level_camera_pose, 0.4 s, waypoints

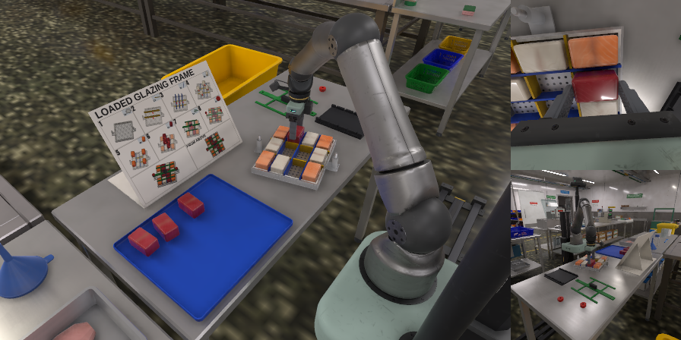R 132 687 1010, 0 100 0, 38 0 92, 68. Base. Camera 749, -1 65 76, 100 1 0
R533672503500600500538500592068 B500500500

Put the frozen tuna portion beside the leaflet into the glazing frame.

R533675503500600500538500592066
